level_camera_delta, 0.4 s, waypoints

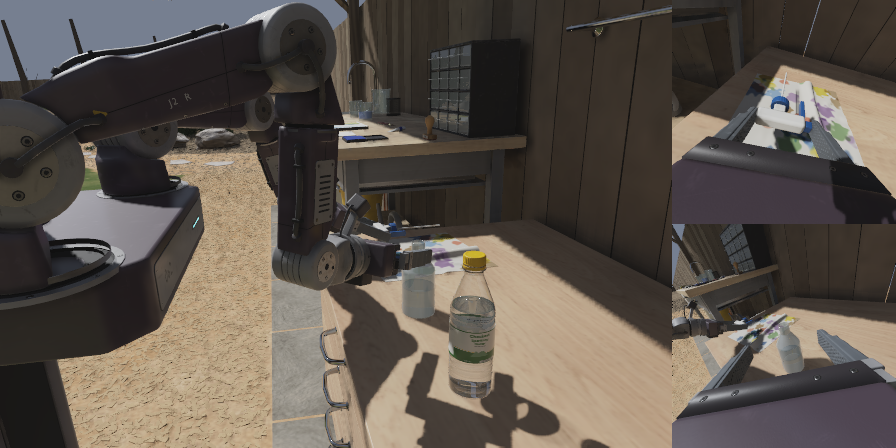R 87 286 767, 52 27 81, 84 0 -54, 110. L 98 384 1189, 87 46 21, 23 1 -97, 89. Camera 452, -1 29 96, 100 5 0

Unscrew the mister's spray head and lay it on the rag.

R500500500500500500500 L502516499500499499490
